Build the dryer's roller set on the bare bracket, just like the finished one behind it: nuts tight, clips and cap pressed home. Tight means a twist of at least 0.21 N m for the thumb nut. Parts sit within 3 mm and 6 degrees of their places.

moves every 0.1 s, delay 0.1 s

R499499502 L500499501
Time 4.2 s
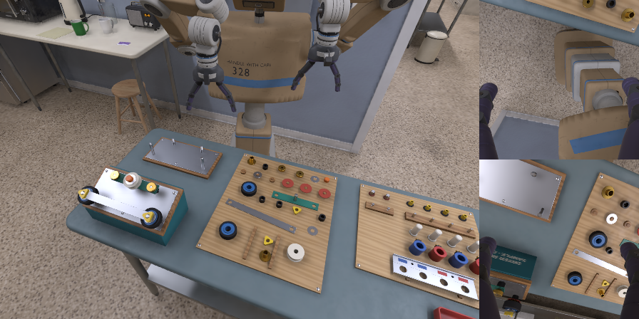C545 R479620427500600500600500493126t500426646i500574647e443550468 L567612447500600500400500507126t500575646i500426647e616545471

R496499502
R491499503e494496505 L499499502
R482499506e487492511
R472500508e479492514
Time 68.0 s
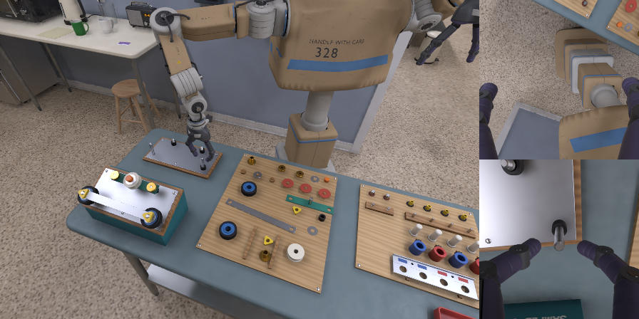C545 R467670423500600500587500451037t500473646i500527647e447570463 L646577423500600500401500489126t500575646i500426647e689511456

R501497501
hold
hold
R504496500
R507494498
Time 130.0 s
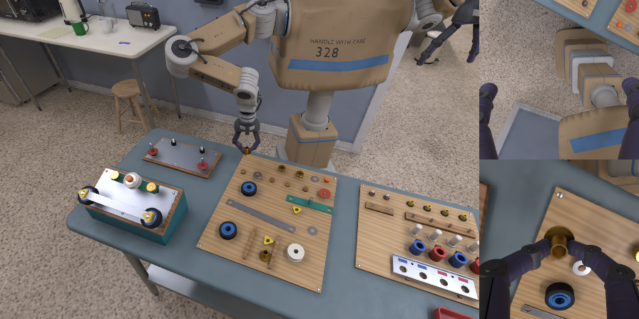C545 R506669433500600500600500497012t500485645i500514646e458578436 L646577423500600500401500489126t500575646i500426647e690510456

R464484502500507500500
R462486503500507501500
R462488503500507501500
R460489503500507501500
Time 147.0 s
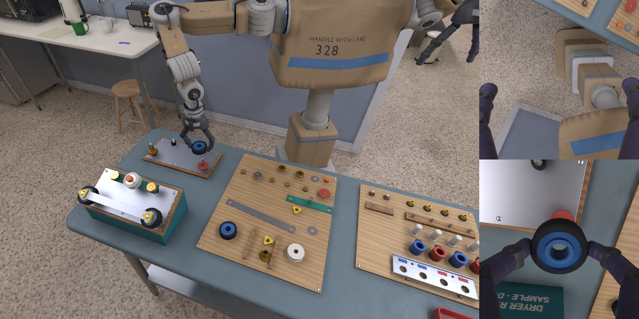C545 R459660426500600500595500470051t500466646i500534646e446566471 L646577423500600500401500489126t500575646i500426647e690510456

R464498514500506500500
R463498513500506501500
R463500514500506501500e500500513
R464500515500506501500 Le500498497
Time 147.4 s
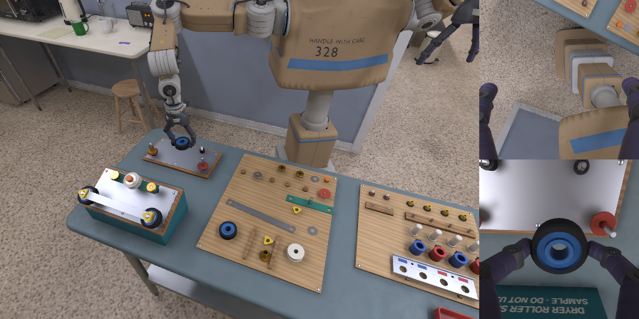C545 R445660431500600500593500462051t500466646i500534646e446565479 L646577423500600500401500489126t500575646i500426647e690511456

R463499515500506501500e500500507
R464499514499506501500 Le500498497
R466500513499505501500e500503500
R468501512500504501500
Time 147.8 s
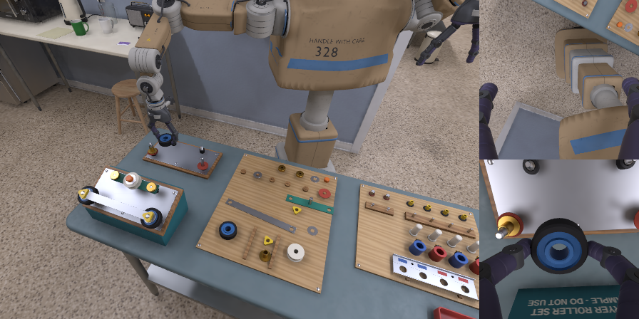C545 R426661438500600500588500453051t500466646i500534646e446565481 L646577423500600500401500489126t500575646i500426647e690509455

R473504509
R478505509
R483505507
R487506506
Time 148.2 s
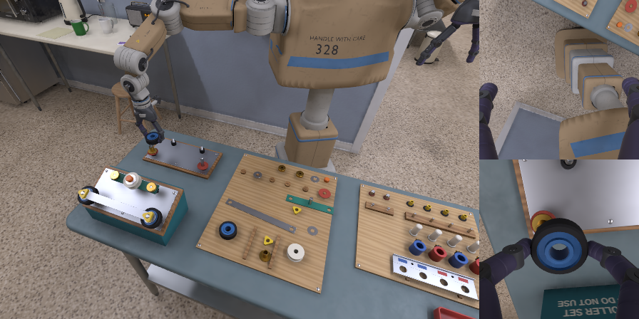C545 R416664441500600500588500452051t500466646i500534646e446566477 L646577423500600500401500489126t500575646i500426647e691509455

R491505505
R495503503
R498501502
hold
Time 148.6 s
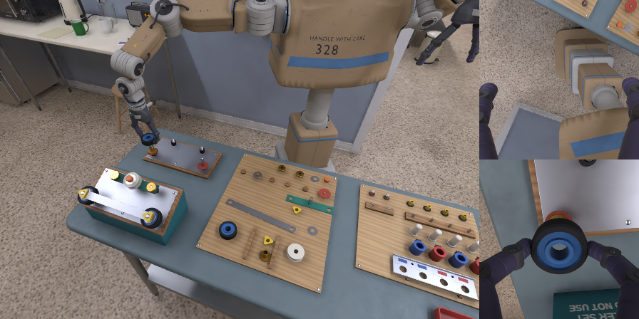C545 R413666442500600500587500452051t500466646i500534646e446566475 L646577423500600500401500489126t500575646i500426647e691509455

R501498502
hold
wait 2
R502498501
hold
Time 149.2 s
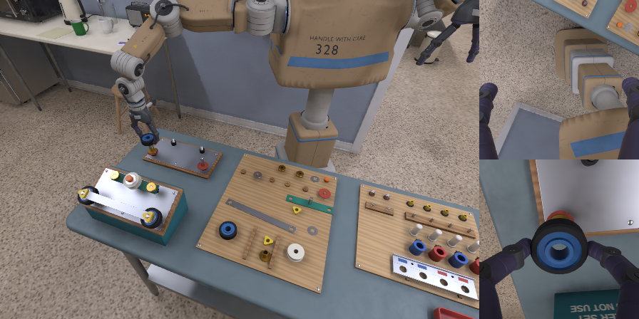C545 R413666443500600500587500452051t500466646i500534646e446566475 L646577423500600500401500489126t500575646i500426647e691509455

R502498501
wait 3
R501500502
R501502502
R501503501
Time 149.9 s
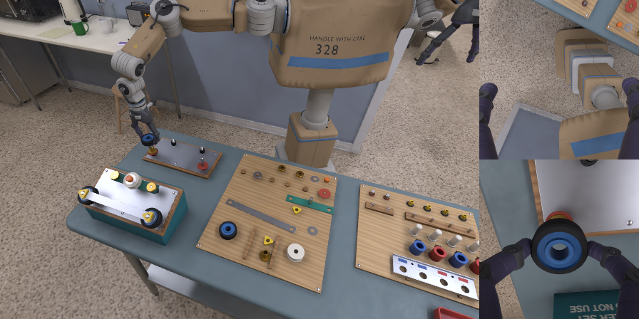C545 R413667443500600500587500452051t500466646i500534646e446566475 L646577423500600500401500489126t500575646i500426647e691509455

R501504501
R501503502
R501503502
R501503502
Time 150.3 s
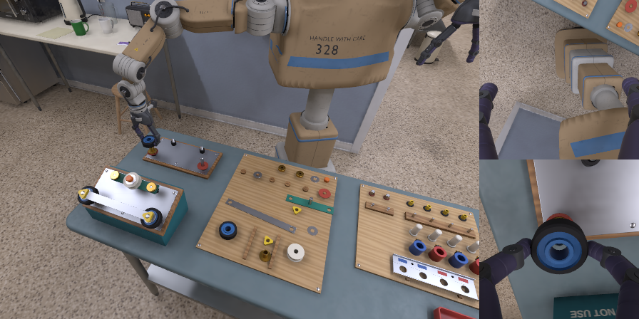C545 R413670443500600500587500452051t500466646i500534646e446567474 L646577423500600500401500489126t500575646i500426647e691509455

R501503501
R501503501
R500503501
R500502501
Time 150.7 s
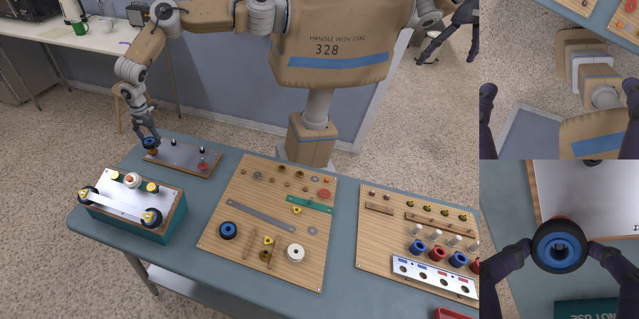C545 R413672443500600500587500451051t500466646i500534646e446568472 L646577423500600500401500489126t500575646i500426647e691509455

R501502501
R502503501
R502503501
R501503501
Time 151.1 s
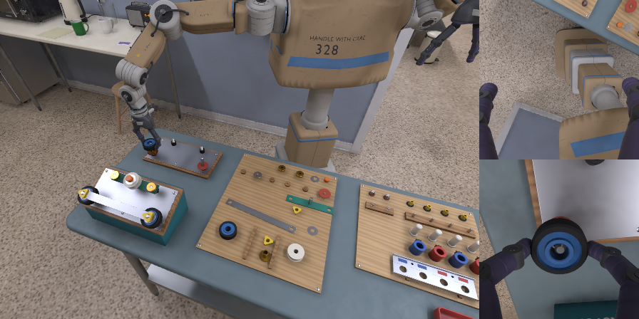C545 R413674443500600500587500452051t500466646i500534646e446568471 L646577423500600500401500489126t500575646i500426647e691509455

R501503501
R501503501
R501503502
R501503501
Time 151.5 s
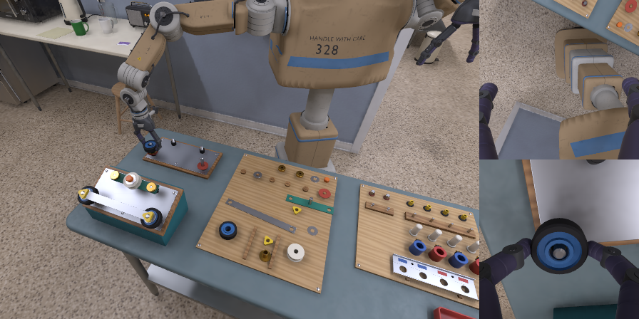C545 R413676443500600500587500452051t500466646i500534646e446569469 L646577423500600500401500489126t500575646i500426647e691509455

R501503501
R501502501
R501502501
R501503501
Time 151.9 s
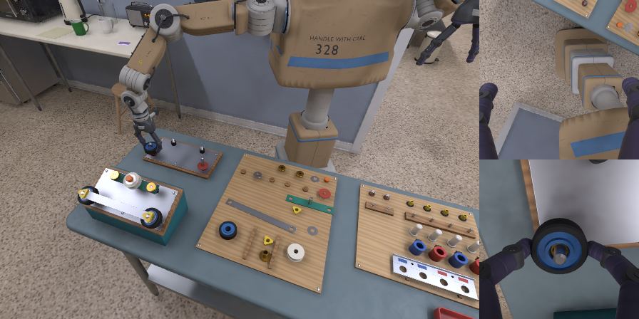C545 R413678443500600500587500452051t500466646i500534646e447569468 L646577423500600500401500489126t500575646i500426647e691509455

R501503502
R501498501
hold
hold
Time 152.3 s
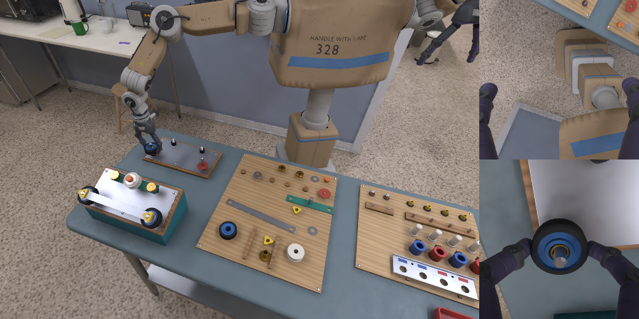C545 R413679443500600500587500452051t500466646i500534646e447570467 L646577423500600500401500489126t500575646i500426647e690509455

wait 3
Rt500512497i500483497
Rt500505499i500493499
Rt500499500i500501500
Rt500497500i500502500
Rt500495500i500504500
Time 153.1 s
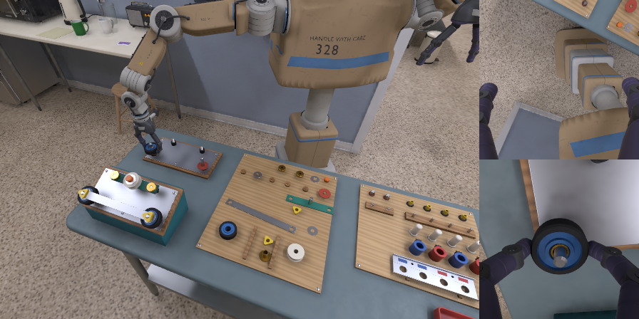C545 R413679443500600500587500452054t500465646i500536646e447570468 L646577423500600500401500489126t500575646i500426647e690509455

Rt500491500i500509500
hold
Ri500505500
Rt500499500
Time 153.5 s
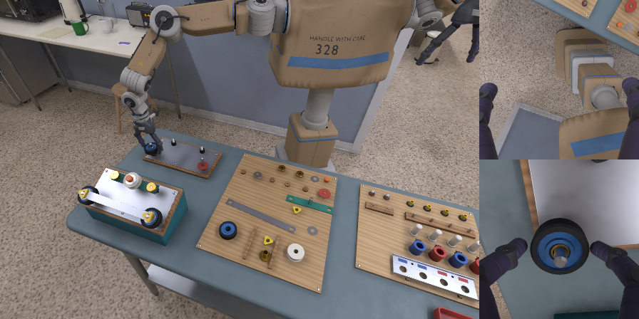C545 R413679443500600500587500452070t500456646i500543646e447570467 L646577423500600500401500489126t500575646i500426647e691509455

R501493501
R501487501
R502483501
R502481501
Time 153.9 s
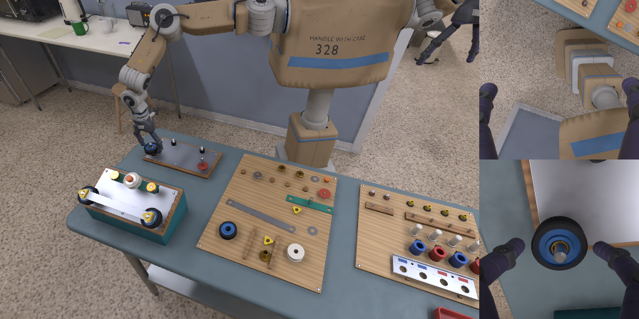C545 R413675443499600500587500452071t500456646i500544646e446568471 L646577423500600500401500489126t500575646i500426647e691509455

R502481501
R501484501
R501490502
R501495502
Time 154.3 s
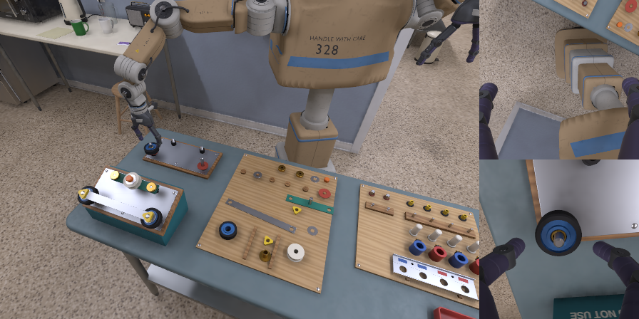C545 R413669443499600500587500452071t500456646i500544646e446566474 L646577423500600500401500489126t500575646i500426647e690509455

hold
hold
R504496501t500510500i500490500
R508494499t500512500i500488500
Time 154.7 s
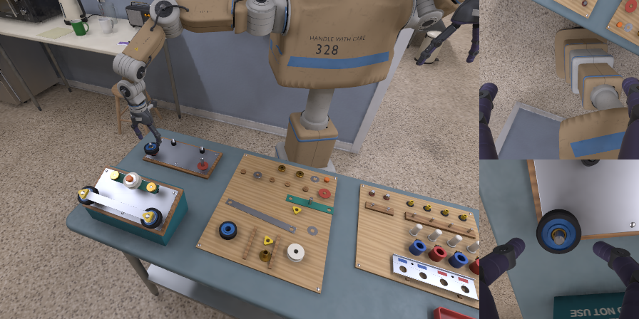C545 R414668443499600500587501452062t500461646i500540646e446566475 L646577423500600500401500489126t500575646i500426647e690509455

R512491498t500511500i500488500
R516489498t500503500i500494500
R522490496500498500500t500502500i500497500
R528492493500496499500t500505499i500494499
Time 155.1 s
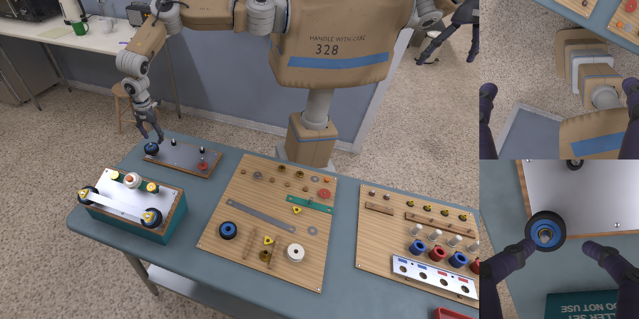C545 R422664441499600500589501453047t500468646i500531646e446565479 L646577423500600500401500489126t500575646i500426647e690509455

R534493491500494499500t500501500i500499500
R538496491500494500500
R541498490500493500500e500503501
R541498490500493499500
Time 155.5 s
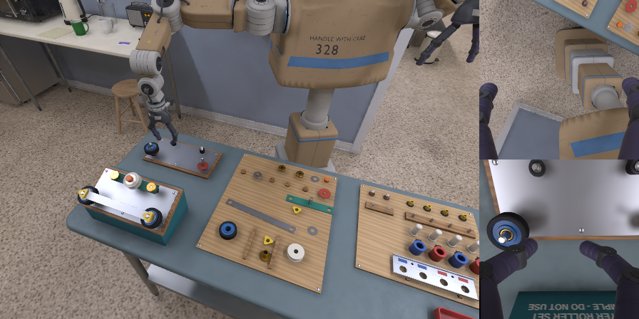C545 R436664436499600500592501461044t500469646i500530646e446564481 L646577423500600500401500489126t500575646i500426647e690510455

R539499491500493499500
R540501491500493499500
R542501491500493499500
R541499491500493499500
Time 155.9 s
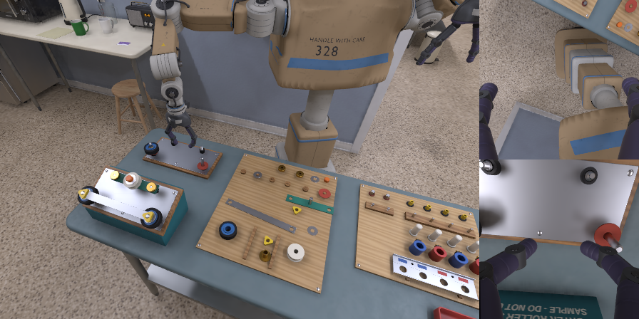C545 R453664432499600500596501471045t500469646i500530646e446566476 L646577423500600500401500489126t500575646i500426647e690510456

R540499491500493499500
R541500491500493500500
R541501491500493500500
R540501491500493499500
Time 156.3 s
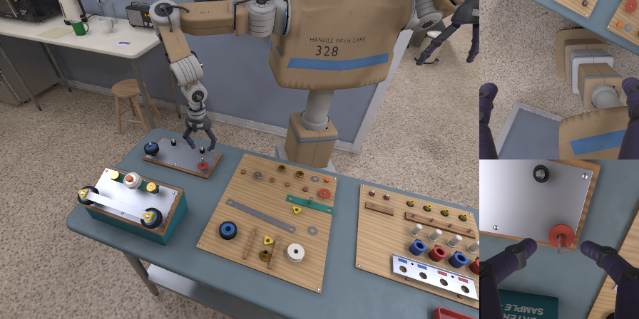C545 R471665427499600500598501482045t500469646i500530646e447568466 L646577423500600500401500489126t500575646i500426647e690510456

R541500490500493499500e507504465
R542500491500493500500
R542501491500493500500e513505459
R541502491500493499500
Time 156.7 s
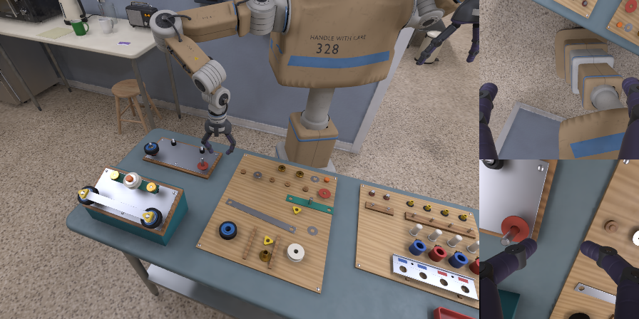C545 R491666421499600500600501493045t500469646i500530646e451571449 L646577423500600500401500489126t500575646i500426647e691509455

R540503490500493499500
R540506491500493500500
R538510492499493500500e527510461
R535514493500493500500
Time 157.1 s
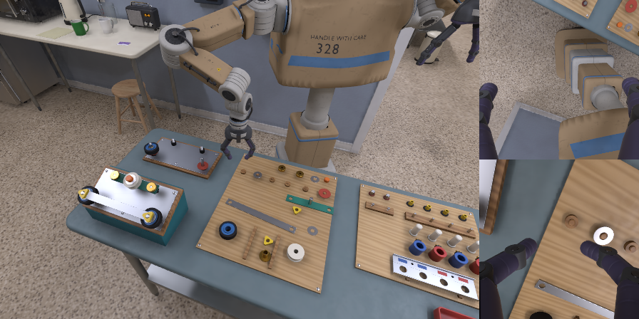C545 R506669418500600500600500503045t500469646i500530646e461575431 L646577423500600500401500489126t500575646i500426647e690509455

R529515493500494500500
R524515495500495499500
R520513497
R517511498499499500500
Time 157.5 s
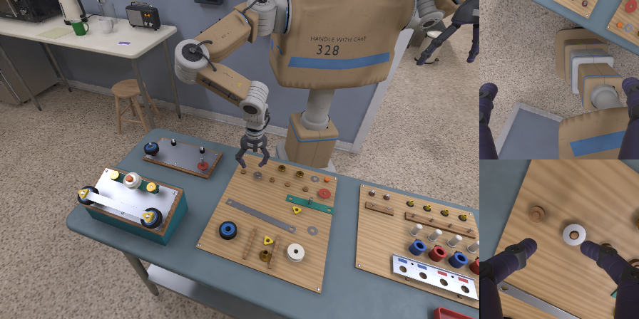C545 R518677414500600500599500510045t500469646i500530646e471581422 L646577423500600500401500489126t500575646i500426647e690509455

R512507499
R508503500
R504500500
hold
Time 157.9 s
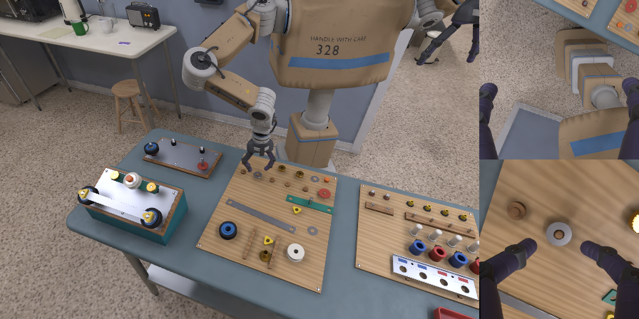C545 R520679414500600500599500510045t500469646i500530646e475583419 L646577423500600500401500489126t500575646i500426647e690509455

R500499501
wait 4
R500499501
hold
hold
R500501501
R500504502
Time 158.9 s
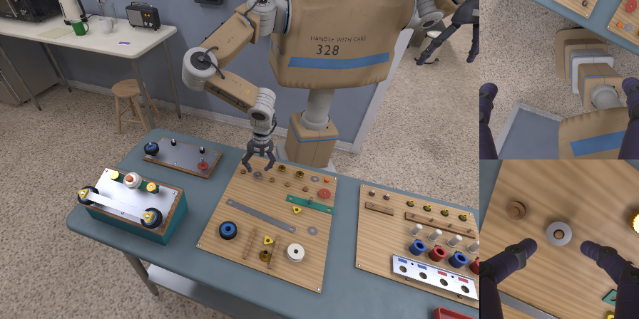C545 R520679414500600500599500510045t500469646i500530646e475583420 L646577423500600500401500489126t500575646i500426647e690509455

R501507502
R501509502
R500510502
R500510502
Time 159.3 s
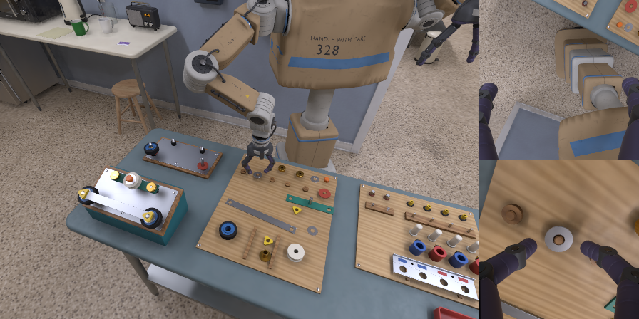C545 R520685414500600500599500510045t500469646i500530646e475586420 L646577423500600500401500489126t500575646i500426647e690509455

R501508502
R501506501
hold
hold
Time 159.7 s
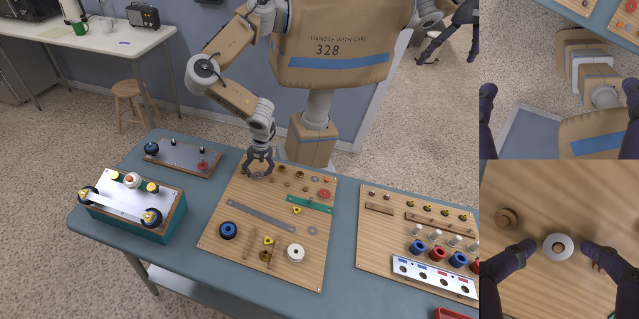C545 R520687414500600500599500510045t500469646i500530646e476588420 L646577423500600500401500489126t500575646i500426647e690509455

hold
Rt500505500i500496500
hold
Rt500505500
Rt500505500i500496500
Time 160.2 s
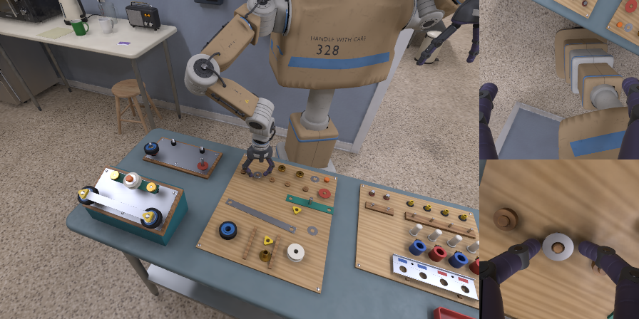C545 R520687414500600500599500510037t500473646i500527646e476588420 L646577423500600500401500489126t500575646i500426647e690509455

Rt500505500i500496500
Rt500505500i500496500
Rt500499500i500496500
Rt500499500i500499500
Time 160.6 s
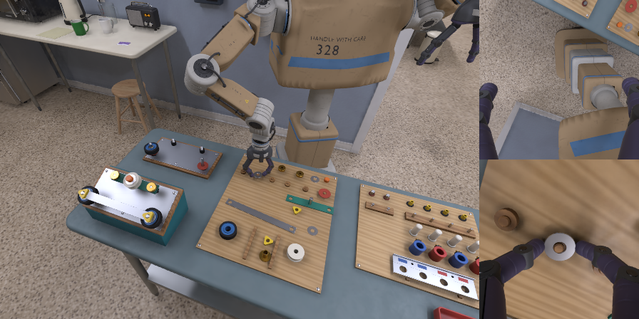C545 R520687414500600500599500510031t500476646i500524646e476588420 L646577423500600500401500489126t500575646i500426647e690509455

Rt500504499i500496499
Rt500508498i500491498
hold
Rt500507498i500491497
hold
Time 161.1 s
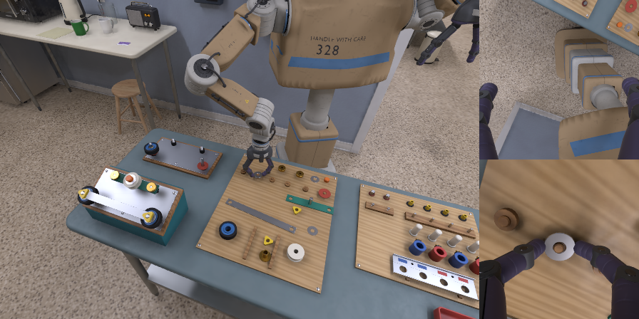C545 R520687414500600500599500510028t500478646i500523646e476588420 L646577423500600500401500489126t500575646i500426647e690509455

R501498501
R501494501i500491498
R500489501
R500485501
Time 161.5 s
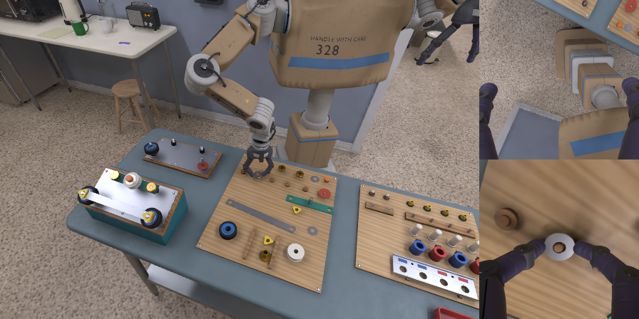C545 R520685414500600500599500510028t500478646i500523646e475587420 L646577423500600500401500489126t500575646i500426647e690509455

R499482502
R497478504
R492475506500501500500
R486473508500503500500
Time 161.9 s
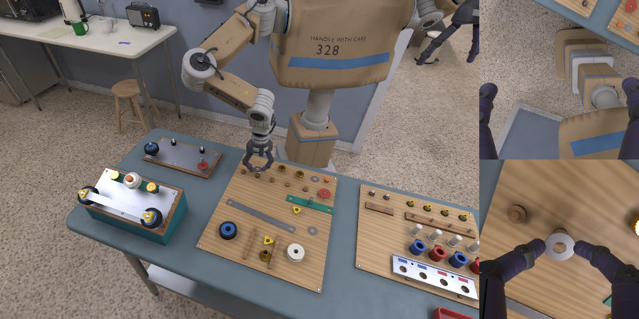C545 R518676415500600499600500510028t500478646i500523646e472581422 L646577423500600500401500489126t500575646i500426647e690509455

R479475510501505500500
R471478513501506500500e474481523
R466483513500507500500
R463488511500507500500
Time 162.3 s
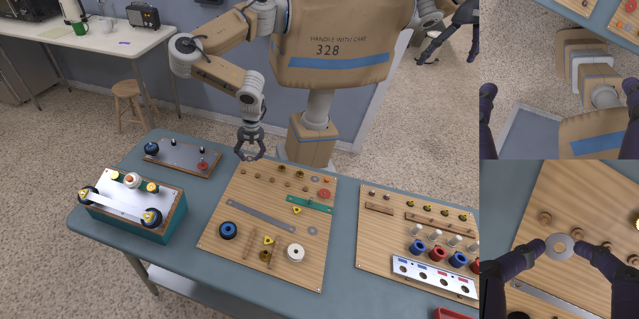C545 R506667420500600499600500501028t500478646i500523646e460574432 L646577423500600500401500489126t500575646i500426647e690510455

R461490510500507501500
R462492509501507501500
R463493508500507500500
R461494508500507500500
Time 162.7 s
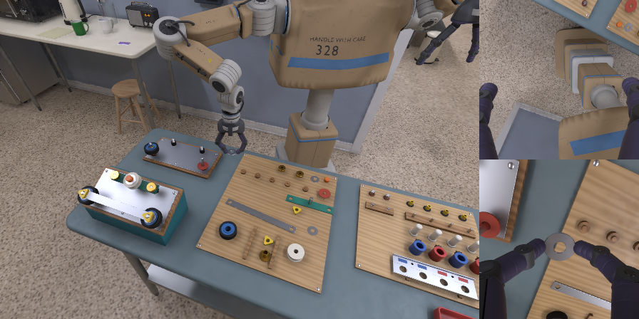C545 R491664423500600500600500491028t500478646i500523646e450570451 L646577423500600500401500489126t500575646i500426647e690510455

R461495509500507501500
R462496509500507501500
R463497509500507501500
R463498510500507501500
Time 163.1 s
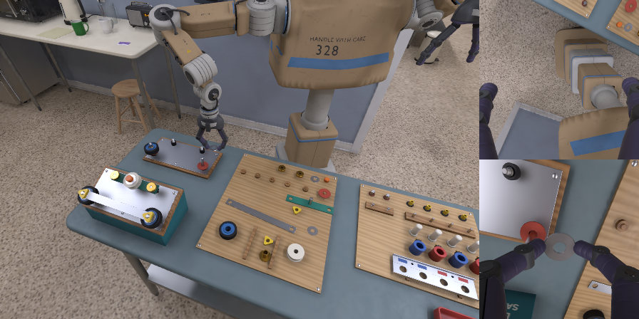C545 R474662427500600500598500481028t500478646i500523646e447568467 L646577423500600500401500489126t500575646i500426647e690510455

R461499510500507500500
R462500509500507500500
R462500509500507501500
R463500511500507501500
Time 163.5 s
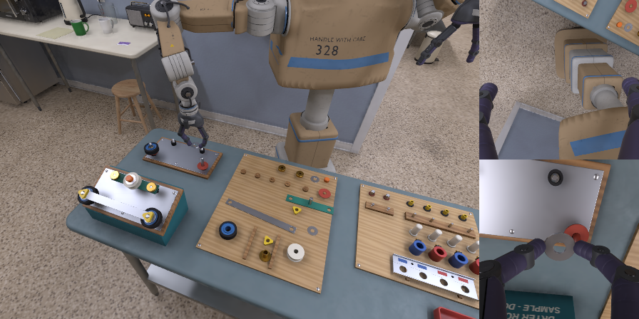C545 R457663431501600500595499470028t500478646i500523646e446566476 L646577423500600500401500489126t500575646i500426647e690510455

R461500512500507501500
R461500512499507501500e501501510
R462501512499507501500
R463501511500507501500
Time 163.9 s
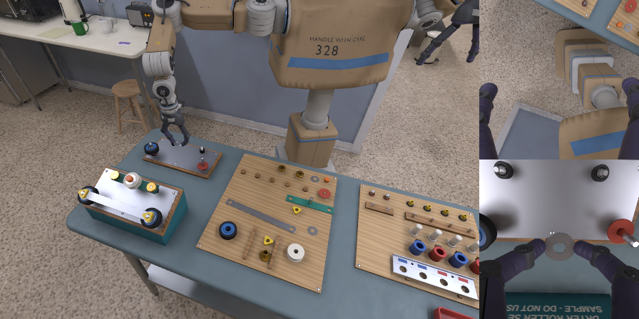C545 R439664436501600500592499460028t500478646i500523646e446565481 L646577423500600500401500489126t500575646i500426647e690510455

R464500511500506501500
R468500510500505501500
R471502509500504501500
R475505508
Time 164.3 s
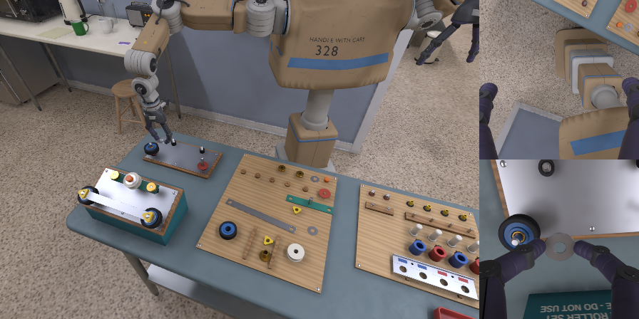C545 R423665440500600500588500452028t500478646i500523646e446565479 L646577423500600500401500489126t500575646i500426647e690510455

R480506507
R484507507
R488507505
R492504504
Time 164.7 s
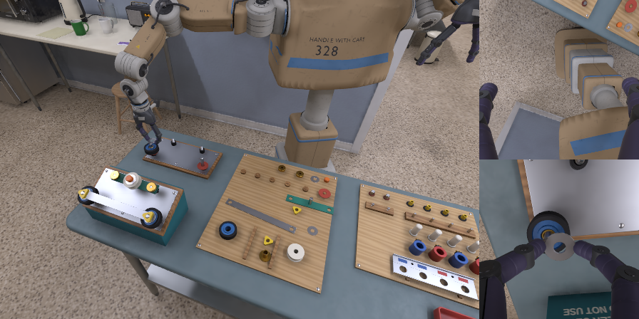C545 R414669443500600500588500452028t500478646i500523646e446567475 L646577423500600500401500489126t500575646i500426647e690510456

R496501503
hold
hold
hold
hold
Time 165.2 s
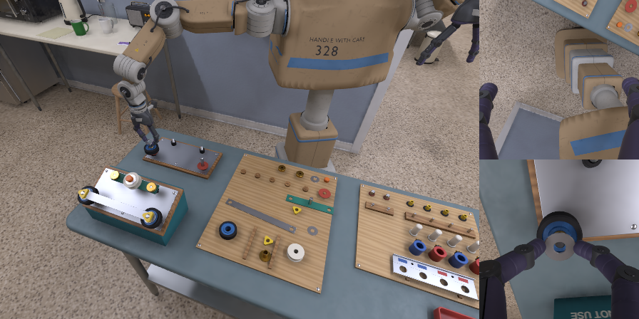C545 R413669443500600500588500452028t500478646i500523646e446567474 L646577423500600500401500489126t500575646i500426647e690510456

R502499501
hold
R502498501
hold
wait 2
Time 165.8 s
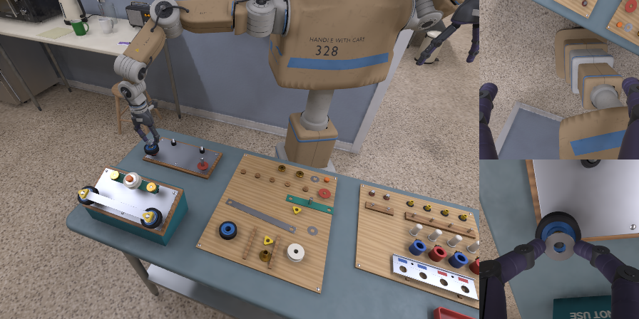C545 R413670443500600500588500452028t500478646i500523646e446567474 L646577423500600500401500489126t500575646i500426647e690510456

R501499501
R500501500
R500502500
R501502501
R501501501
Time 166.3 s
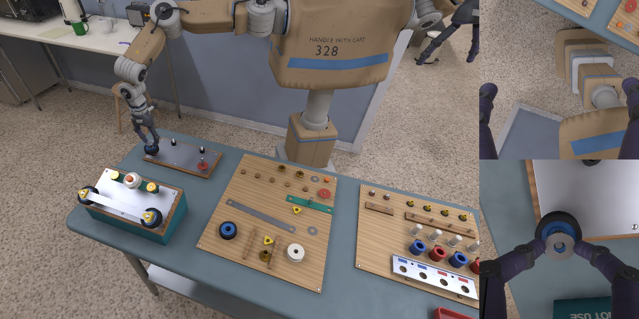C545 R413671443500600500587500452028t500478646i500523646e446567473 L646577423500600500401500489126t500575646i500426647e690510455

R501501501
R500501502
R500501502
R501502501
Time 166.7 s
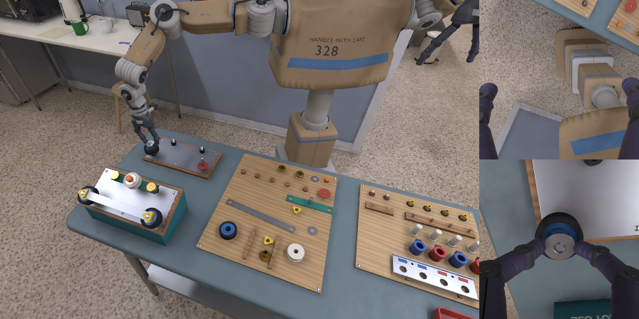C545 R413672443500600500588500452028t500478646i500523646e446568472 L646577423500600500401500489126t500575646i500426647e690510455

R501502501
R501501501
R501501501
hold
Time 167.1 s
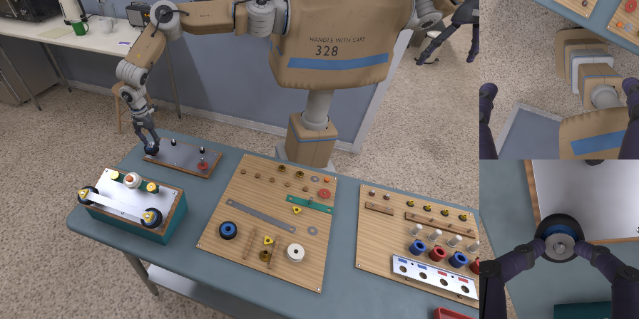C545 R413674443500600500587500452028t500478646i500523646e446568471 L646577423500600500401500489126t500575646i500426647e690510455

R501498501
hold
hold
hold
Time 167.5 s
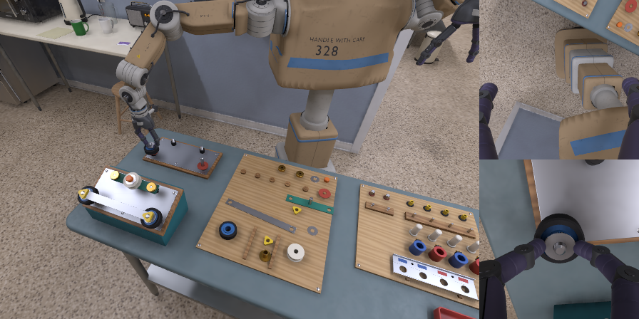C545 R413674443500600500588500452028t500478646i500523646e446568471 L646577423500600500401500489126t500575646i500426647e690510455

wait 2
Rt500506499
Rt500502499i500496499
R502497501t500499500i500501500
Rt500497500i500503500
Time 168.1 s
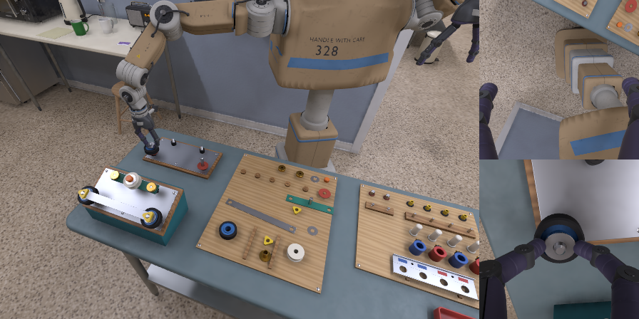C545 R413674443500600500588500452029t500477646i500523646e446568471 L646577423500600500401500489126t500575646i500426647e690510455

Rt500496500i500505500
Rt500492500i500507500
Rt500494500i500505500
hold
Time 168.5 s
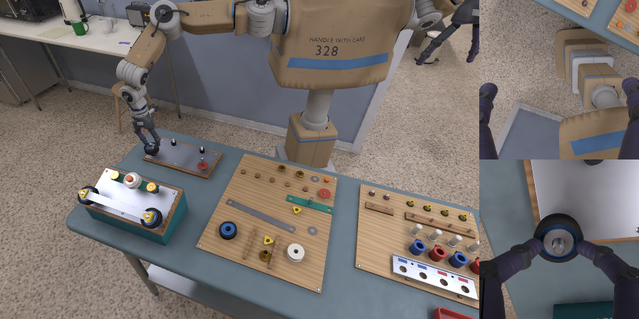C545 R413673443500600500588500452043t500470646i500529646e446568472 L646577423500600500401500489126t500575646i500426647e690510456

hold
hold
R501497501
R501493501
R501489502
